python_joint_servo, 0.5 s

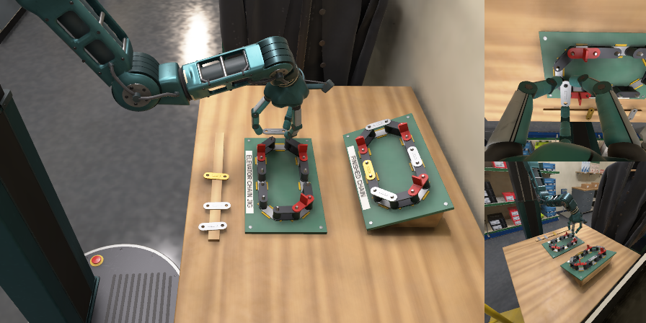R joints -5 21 83 31 -78 127, 540 96 86, 3 0 -100, -53 -85 -1, 43, tips 0 -15 153, 14 8 154, -51 29 153. Torso joints 805. Base. Camera 398 -681 752, 4 71 -70, 100 -5 1
arm.servo_j([-0.087, 0.370, 1.455, 0.549, -1.364, 2.225])
arm.gripper.move(0.043)
arm.move_thumb(0.000, -0.015, 0.153)
arm.move_index(0.014, 0.008, 0.154)
arm.move_middle(-0.051, 0.029, 0.153)
torso.move(0.805)
base.move(0.000, 0.000, 0.000)

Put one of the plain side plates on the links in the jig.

arm.servo_j([-0.111, 0.413, 1.321, 0.553, -1.270, 2.194])
arm.gripper.move(0.028)
arm.move_thumb(0.000, -0.012, 0.152)
arm.move_index(0.011, 0.006, 0.152)
arm.move_middle(-0.048, 0.028, 0.153)
